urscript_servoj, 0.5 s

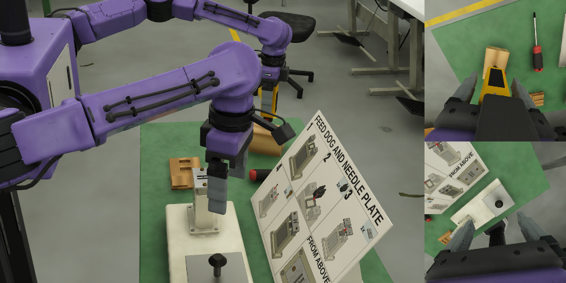R joints 144 62 50 98 74 118 11, 481 -351 320, 0 0 -100, -37 -93 0, 94. L joints 107 31 57 59 -38 -92 28, 646 282 160, 2 0 -100, -34 -94 0, 76. Torso joints 729. Base. Camera 424 -1017 812, 4 85 -52, 100 -3 2
servoj([2.5085, 1.0740, 0.8730, 1.7127, 1.2925, 2.0682, 0.1947]) # right
rq_move(1) # right
servoj([1.8674, 0.5445, 0.9957, 1.0277, -0.6574, -1.6034, 0.4887]) # left
rq_move(48) # left
set_torso([0.729])
set_base([0.000, 0.000, 0.0000])

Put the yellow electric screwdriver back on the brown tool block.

servoj([2.5092, 1.0749, 0.8727, 1.7135, 1.2921, 2.0686, 0.1945]) # right
servoj([1.9029, 0.5441, 0.9939, 1.0323, -0.6282, -1.6424, 0.5061]) # left
rq_move(24) # left
